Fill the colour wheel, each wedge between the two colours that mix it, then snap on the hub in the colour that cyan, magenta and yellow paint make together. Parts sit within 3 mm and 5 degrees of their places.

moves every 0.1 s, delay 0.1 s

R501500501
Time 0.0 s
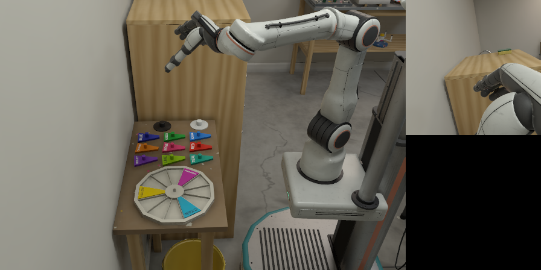C536 R481609515428561531517472594136t521485675i530648677m506649678r482650673l460647646e614596514

Ri499500500m500498500
Ri497500500m500473498r500485502l500497502
Ri494500500m501437479r501441491l502469509
R500499501i493500499m502425446r502417458l509424494
Rm503448440r503433425l510416453
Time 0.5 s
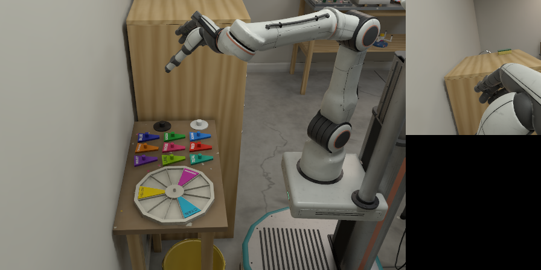C536 R481609515428562531517472594116t521484675i525648677m506596664r483603669l462623654e614596514

Rm502480460r502472437l506450436
Rm501496486l501488454
Rm500499492l500502481
Ri500501500m500500494r500500497
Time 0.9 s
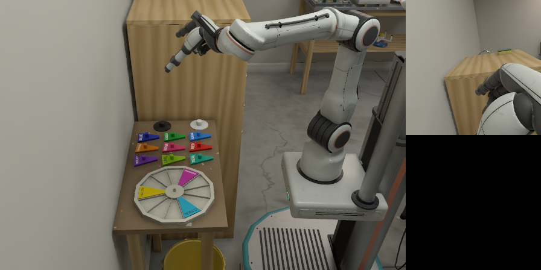C536 R481609515428562531517472594097t521484675i522643678m509562612r485557596l469554592e614596514

R499502503t500506501i500496500m500500495l501501496
R496506506499500498500t500511501i500490500
R490513512498499496500t500514501i500488500
R484520519497499495500t500513500i500489500
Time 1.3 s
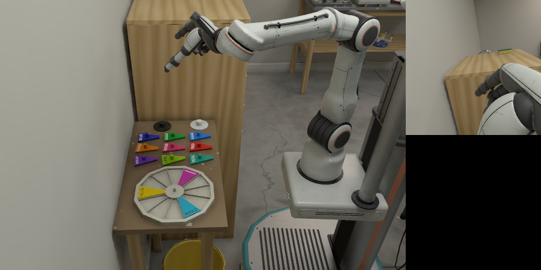C536 R479611517429563531516472595084t522493676i522635678m509562605r485557593l470555585e613596513

R480528524495498493500t500512500i500488500
R477534529494498492500t500512500i500489500
R475536532493497492500t500512500i500489500
R475537532493496493500t500511500i500488500
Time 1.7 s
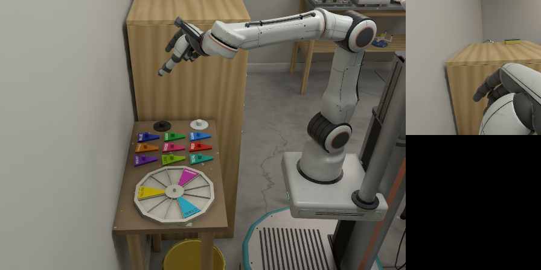C536 R470625527436573523511478597060t522510677i522620678m509562605r486557593l470555585e608596512

R476538531493496493500t500510500i500488500
R476538530493496494500t500510500i500488500
R475539531492495495500t500510500i500488500
R475539530493495496500t500510500i500488500
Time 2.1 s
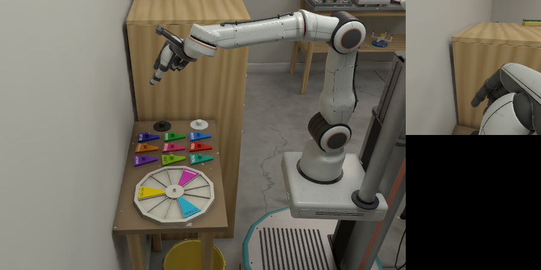C536 R460641538442581512503487599041t522522677i522606678m509562605r486557593l470555585e602596511

R476537528494495496500t499510500i499493500
R480532524495496498500t499510500i499494500
R486523519496497499500t500506500i500498500
R492514513497498500500t501509498i501487497m500500498r500501499l500500498
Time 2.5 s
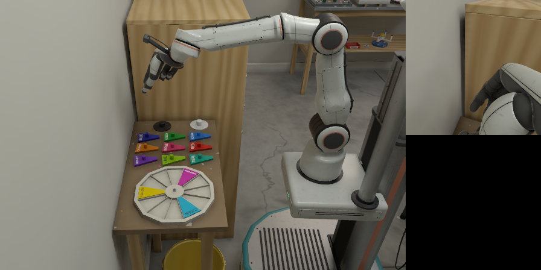C536 R449659551448585499495498600021t521536677i521594679m509562605r486557593l470555585e590598514

R497506506t501501500i500498500m500500501r500500501l501500500
R500502503t500502500i500497500m500500501r500500501
Rt501513497i502488496m500500498r500501498l501501498
R501499500t500501500i500502500m500501500r500501500l500501500
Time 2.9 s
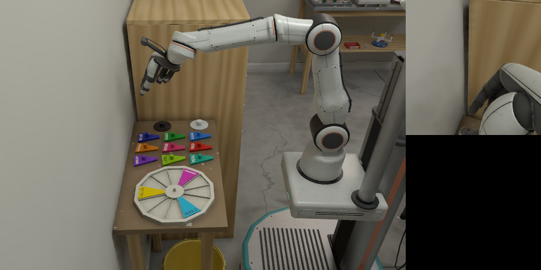C536 R447662553447585496493500600014t522540676i522589678m509561605r486557594l470555585e589599514

Rt500498501i499507501m500500501r500500501l500500501
Rt499494502
hold
R502499500
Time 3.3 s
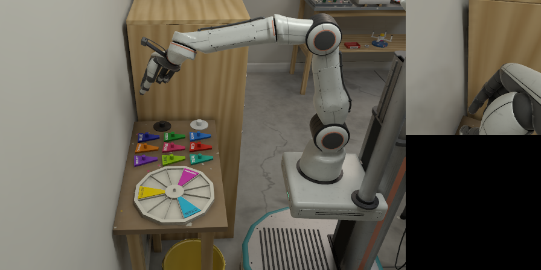C536 R447662553447585497494500600013t522542676i522591678m509562605r486557594l470556585e589599514

hold
hold
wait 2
R501502500e500504500
R501508500e500509500
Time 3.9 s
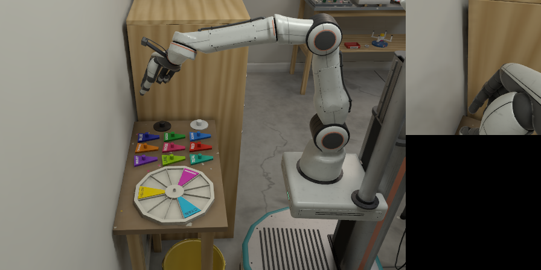C536 R447662553447585497494500600014t521541677i522591678m509562606r486557594l470556585e589598514

R501514500e500515500
R501519500e500519500
R501523500e499521500
R501525501e499521500
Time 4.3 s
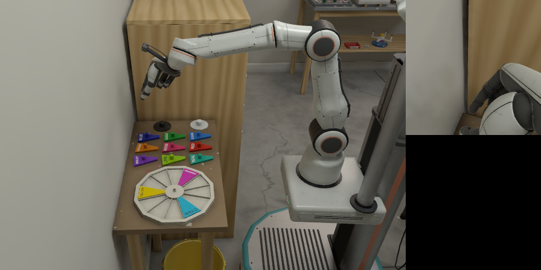C536 R447669553447585497494500600014t521541677i522591678m509562606r486557594l470556585e589607514

R501521501e500520500
R501519500e500520500
R501519500e500520500
R501520500e500520500
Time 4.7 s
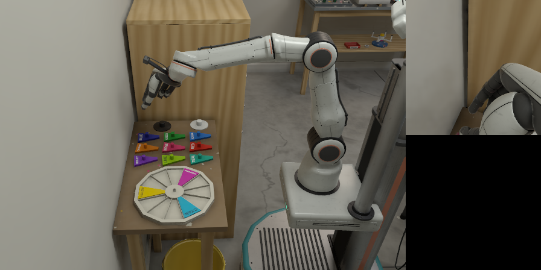C536 R447680553447585497494500600014t521541677i522591678m509562606r486557594l470556585e589616514

R501518500e500520500
R501518500e500521500
R501519500e500521500
R501520500e500521500
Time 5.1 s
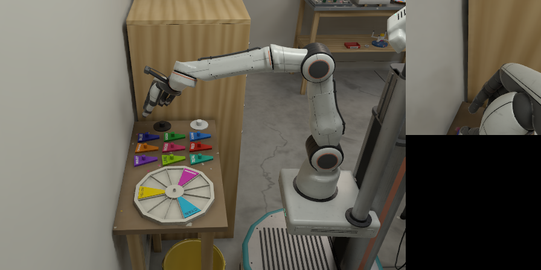C536 R447687553447585497494500600014t521541677i522591678m509562606r486557594l470556585e589622514

R501519500e500521500
R501519501e500521500
R501520501e500521500
R501520500e500521500
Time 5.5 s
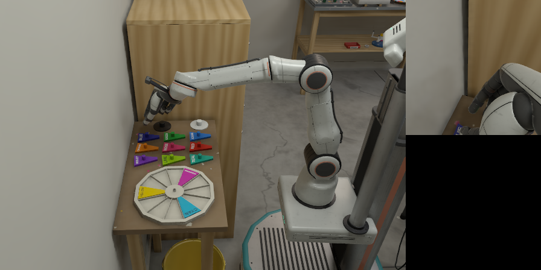C536 R447697553447585497494500600014t521541677i522591678m509562606r486557594l470556585e589634514

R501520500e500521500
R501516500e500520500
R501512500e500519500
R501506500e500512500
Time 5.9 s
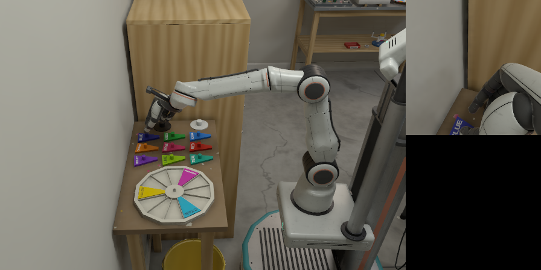C536 R447705553447585497494500600014t521541677i522591678m509562606r486557594l470556585e589641514

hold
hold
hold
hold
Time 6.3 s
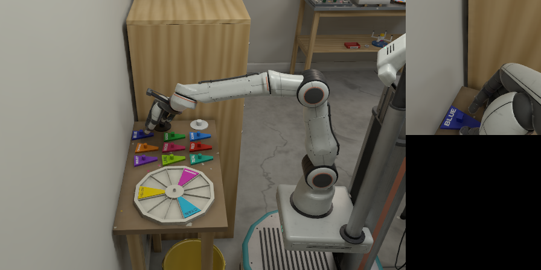C536 R447707553447585497494500600014t521541677i522591678m509562606r486557594l470556585e589644514

hold
R501492500
R499487501
R489491506500499500500
R480500510501499499500
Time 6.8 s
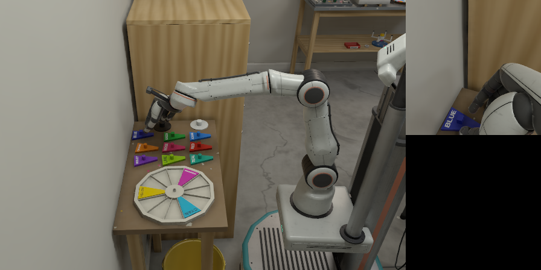C536 R446703553447585497493500600014t521541677i522591678m509562606r486557594l470556585e588644515

R484509508
R493512504
R500507501500500501500
R501501500
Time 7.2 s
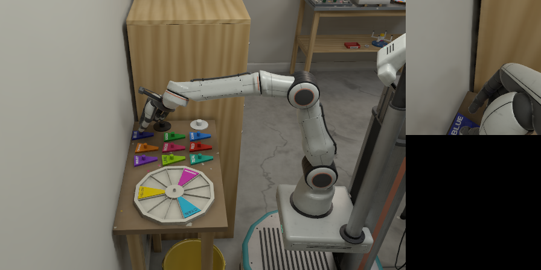C536 R440707556448586497493499600014t521541677i522591678m509562606r486557594l470556585e583646515

hold
hold
R501504501
R501509501500499500500t500504500i499499500
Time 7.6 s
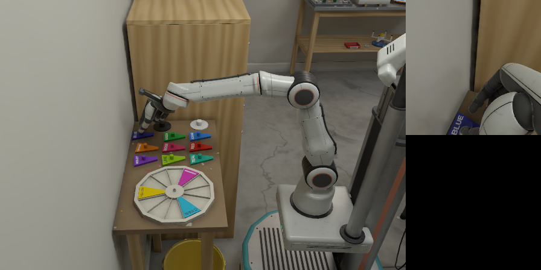C536 R440707556448585497493499600014t521541677i522591678m509562606r486557594l470556585e583646515

R501510500t500506500i500497500
R501508500i500497500
R502506500t500505500i500496500
R501504501t500504500i500496500
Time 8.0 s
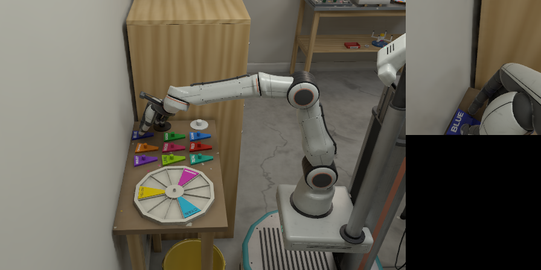C536 R440712556448586496492499600007t521547677i522589678m509561605r486557594l470556585e582646516

Rt500504500i500496500
R501499500t500504500i500496500
Rt500501500i500499500
Rt500505498i501495498m500500498r500500498l501500498
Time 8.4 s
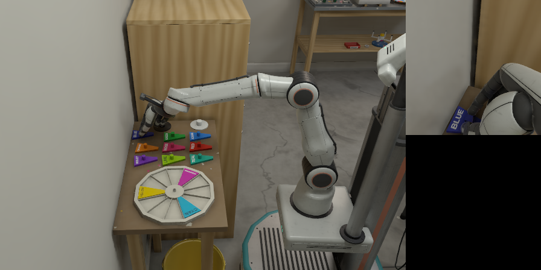C536 R440713556448585496492499600002t522550677i522586678m509562605r486557594l470556585e582646516

R501498500t501509497i502491497m500499495r500500496l501500496
R501491500t501510497i502490497r500500496
R502483499500499500500t501509497i501492498m500500495r500500496l501501496
R505475495500494500500t501510497i501492498m500500495r500500496l501501496
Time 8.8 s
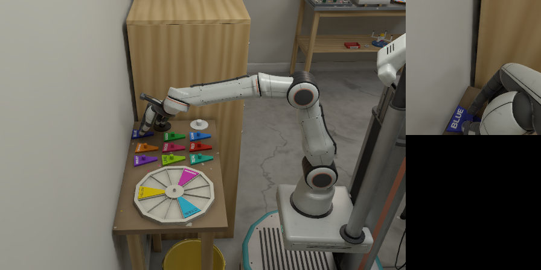C536 R440711556448585496492499600000t522551676i523583677m509561601r486557590l470556582e582646516

R508473491500489500500m500500496r500501496
R509479492500488501500t501510497i501491497m500500496r500501496l500501497
R506489494499490501500m500500496r500501496l500501497
R503496496m500500496r500501496l500501497
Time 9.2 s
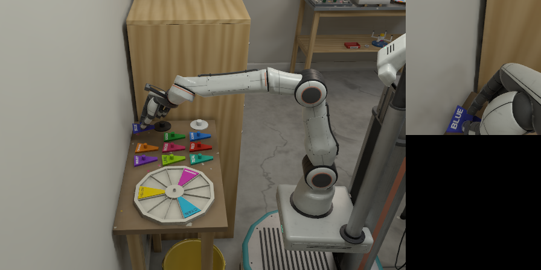C536 R443701553449585490479499598000t521552676i523582678m509561596r486558585l470557577e589644515

Rt502511497m500501496r500501497l500501497
hold
Rm500502498r499502498l500501498
R502499500500499500500
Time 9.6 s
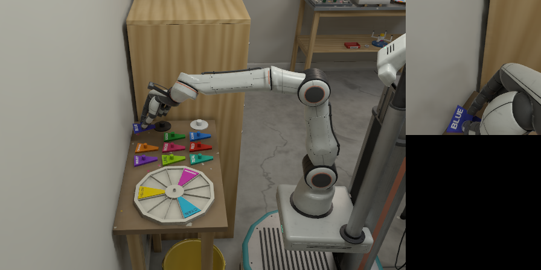C536 R444701552449585487475500597000t521552676i523583677m509563591r486559581l469559573e591643515

R503498498500497500500
R505497495500493500500
R509498491500488500500
R512498487499483501500
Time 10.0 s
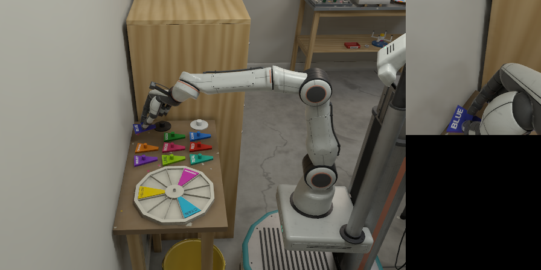C536 R445700550451585483467500595000t521552676i523583677m509564590r486560580l469559572e594642515

R513498484499480501500
R513498484499479500500t502510497m500500499r500501499
R513499484498480500500
R512498484498480501500
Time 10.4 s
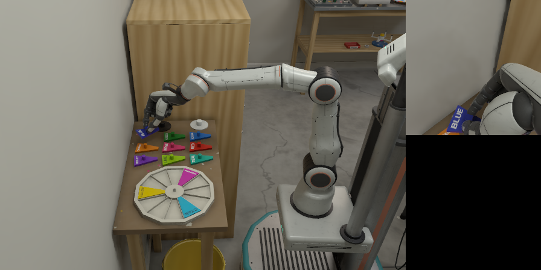C536 R450700542458585469441500581000t522552676i523583677m509564589r486560580l469559572e602641515

R512499484499480501500
R511498484499480501500
R512498483498480500500
R512499482498479500500
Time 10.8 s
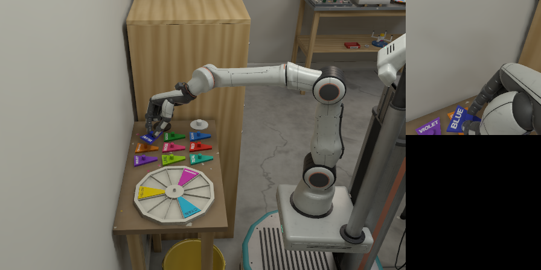C536 R455700535467585459422500563000t522552676i523583677m510564589r486561579l469559572e604641515

R512499481498477500500
R513499479498475500500
R514499477498473500500
R515499476498473500500
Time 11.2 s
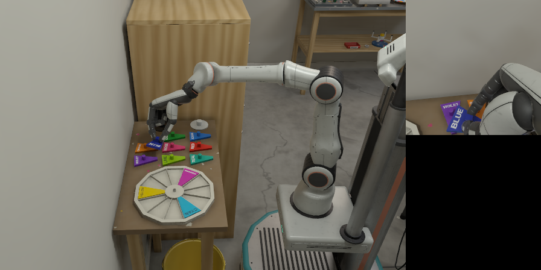C536 R462700525485584449404501529000t522552676i523583677m510564589r486561579l469559572e600642517

R515499475497472499500
R515499473497471499500
R515499472498471499500
R516499471498471499500
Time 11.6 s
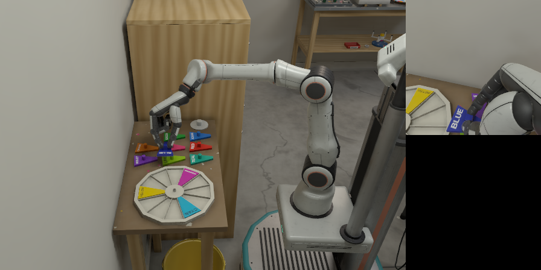C536 R469700515505584446400501493000t522552676i523583677m510564589r486561579l469559572e594643519

R516499471498470498500
R516499471498470498500
R516499470498470498500
R517499469498470498500
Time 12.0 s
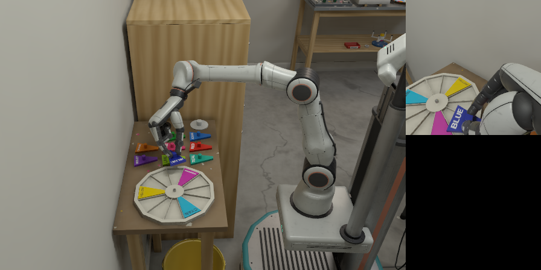C536 R476700503528584453413502452000t522552676i523583677m510564589r486561579l469559572e583646522

R517499470499471498500
R518499469499471497500
R518499468499471497500
R518500468499471498500
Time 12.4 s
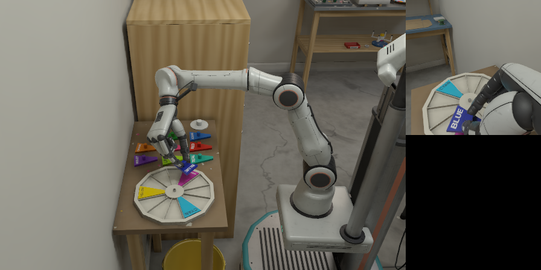C536 R486700489549583472446503416000t522552676i523583677m510564589r486561579l469559572e569652519

R519500468499470498500
R518502470500472497500
R516507473500476497500
R514512477500480498500
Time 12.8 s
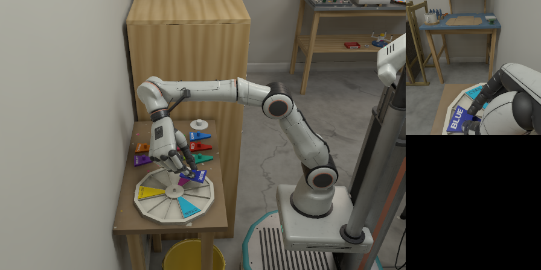C536 R493700478556582492481504402000t522552676i523583677m510564589r486561579l469559572e562656514

R510515486500487498500
R505514494500494498500
R502508499
hold
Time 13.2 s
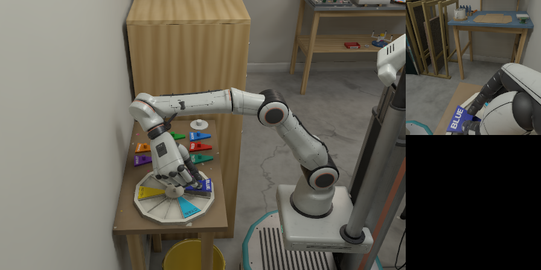C536 R497706472558581505502504400000t522552676i523583677m510564589r486561579l469559572e557659509

hold
R501500501499500502500
R501502501498499503500
R502504500
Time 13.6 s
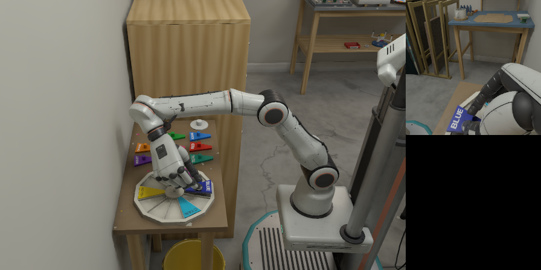C536 R497708472557582504502503400000t522552676i523583677m510564589r486561579l469559572e558659509

R501506500500500501500
R499504500500500502500
R498502501500500503500t502507498i501493498
R500502501500500507500t500502499i500498499
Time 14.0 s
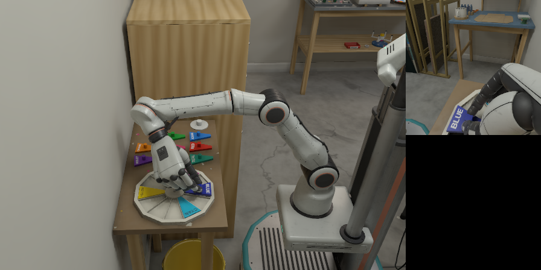C536 R496710472555583504503503400000t522552676i523583677m510564589r486561579l469559572e558658509

R504503501499500509500t500499500i500501500
R504501501499500506500
Rt500499500i500502500
R500499501500500501500t500498500i500503500
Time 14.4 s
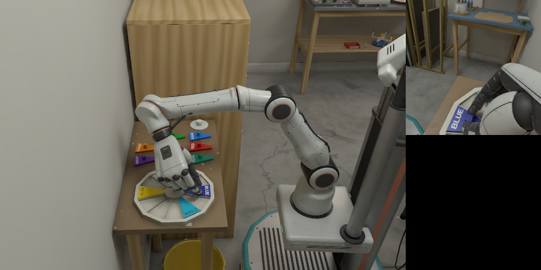C536 R497711472548588503503502400002t522550676i523584677m510564589r486561579l469559572e563655509

Rt500498500i499503500
R501498500i499503500
R502492500
R502485502500502500500t500496500i499503500m500500502r500499501l500499501
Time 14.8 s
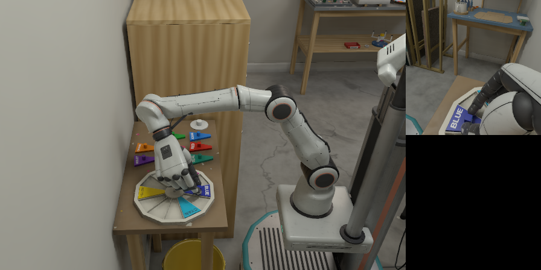C536 R496711472547588503503502400005t522548676i522587677m510564589r486561579l469559572e563655510

R501480512500508501500t500494500i500503500m500499507r500500505l501498505
R500479524500515501500t500494500m500499505r500498505l501498504
R501484534500522501500i500501500m499499509r500498509l501498508
R501491539500526502500m499501506r500498507l500499505
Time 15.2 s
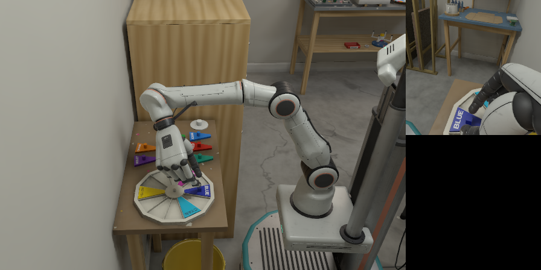C536 R496703478546589496486503401013t521542676i522591677m510563595r486559585l469557576e571650514

R502496542500528502500m499501506r500501505l500500504
R502498543500529502500m500500503r500500503l501500502
R503500542501529502500i499500500m500500503r500500503l501500502
R503500541501529502500m500500503r500499502l501500502
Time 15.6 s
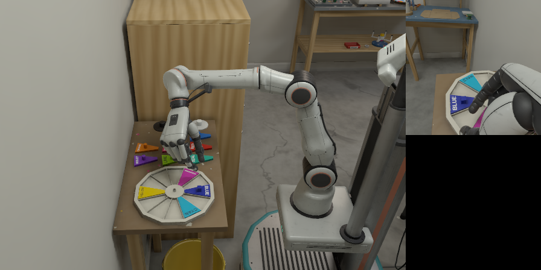C536 R496701495539589477446501416014t522542676i522591677m509562602r486558592l470556582e588644518

R503499541502529503500l500499502
R504499541502528503500m500499502r500499501
R504499540502528502500
R504500540503528501500
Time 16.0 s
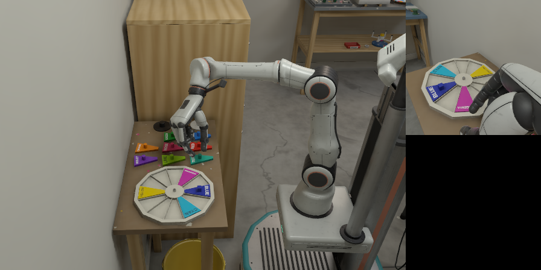C536 R497701513523590463415500447014t521542676i522591678m509562605r486557594l469555584e603641516

R504501540504528501500
R504502539503528501500
R503505535503526501500
R503509528503521501500
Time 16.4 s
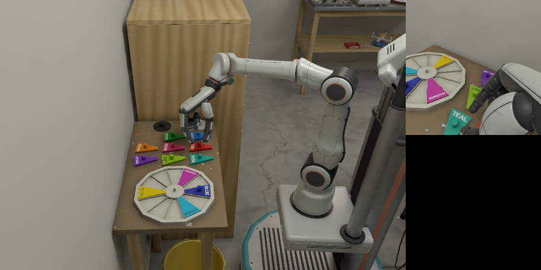C536 R497702528508591459402500482014t521542676i522591677m509561605r486557594l469555585e612641512

R502512518503514501500
R501513508502507500500
R501508502
hold
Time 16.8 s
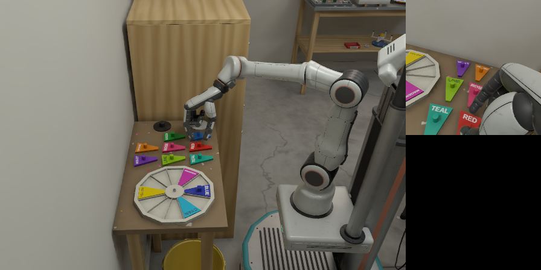C536 R497707536498592460400500505014t522542676i522591677m509561605r486557594l469555585e618641509

hold
R500500500
hold
hold
R500500500
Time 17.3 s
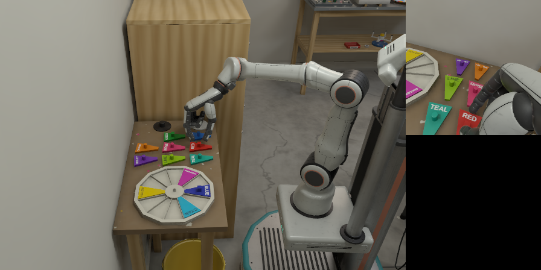C536 R497707536498592461400500505014t521542676i522591677m509561605r486557594l469555585e618641508

hold
R500500500
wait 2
R500504500501500501500
R500509500t500502500
R501511500500500501500t500504500i500497500
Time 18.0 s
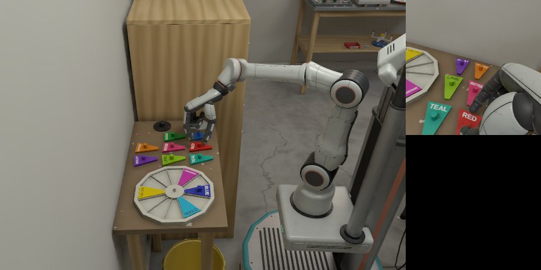C536 R497709536497592462400499505013t522542676i522591677m509561605r486557594l469555585e618641508

R501510500
R501507500t500503500
R500504500t499503500i500497500
Rt499503500
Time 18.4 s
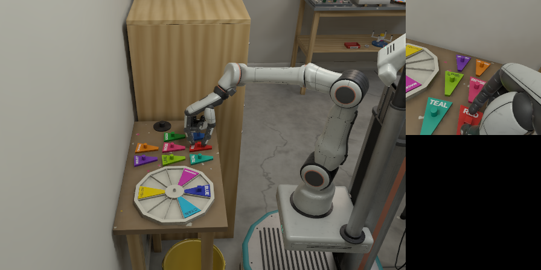C536 R497713536497592461400499505007t522546676i522588678m509561605r486557594l469555585e618641509

Rt500503500i500497500
Rt500504500i500497500
Ri500497500
Rt499504500i500496500
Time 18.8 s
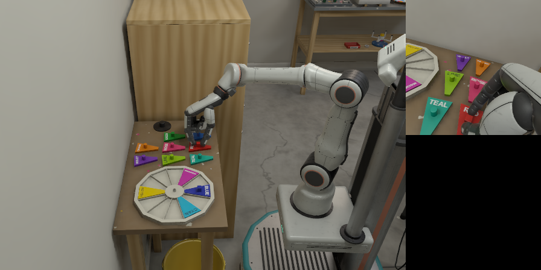C536 R497713536497592461400499505002t522550676i522585678m509561605r486557594l469555585e618641509

Rt499504500i500496500
Rt499500500i500499500
Rt500504498i501496498m500500499r500500498l501501499
R500496500t500508497i501492497m500500495r500500496l501501496
R500488500t501511497i502490497r500500496
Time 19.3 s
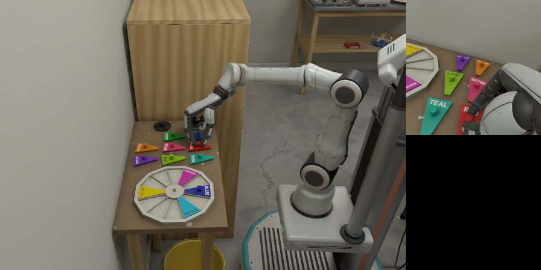C536 R497713536497592461400499505000t522551676i523583678m509562604r486557593l470556584e618641509

R498479496500502501500t501507498i501495498m500500495r500500496l501501496
R494473489500507501500t500503499i500498499m500500496r500500496l501501497
R492476485500508501500t501504499i500497499m500500496r500500496l500501497
R493485487500507501500t501505499i501495499m500500496r500501496l500500497
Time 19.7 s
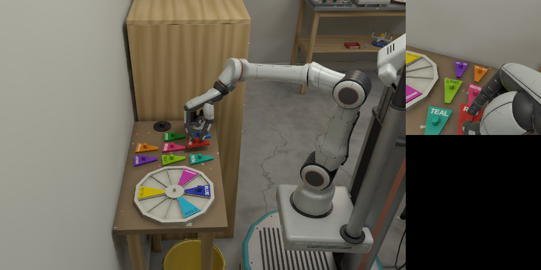C536 R495703533493592462401498512000t521552676i523583677m509562598r486557587l470557579e622641507

R496494492500505501500t501506498i501494498m500500496r500501496l500501497
R499498497t501507498i501493498m500500496r499501496l500501497
Rt501506498i501494498m500500496r499501497l500501497
Rt501503499i500497499m500501497r499502498l500501498
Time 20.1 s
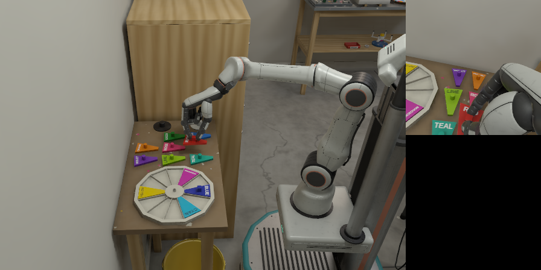C536 R493701530490592462402497517000t522552676i523583677m509562593r486558582l470558575e624642506

Rm500501500r500502500l501500500
R499499499500501500500l501500501
R497498495500503500500m500500502r500501501l501499502
R495498489500506500500
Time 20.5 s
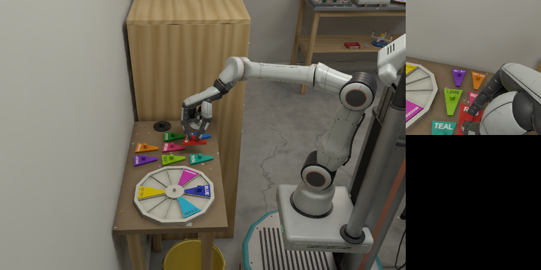C536 R493701530490592462402497518000t522551676i523583677m509563592r486559582l470559574e624642506

R492499483501510500500
R489499479501513501500t500505499i500495499
R488499477501514501500t501506499i501494499m500500499r500500499l500501499
R488499477501514501500t501507498i501493498m500501498r500501498l500501498
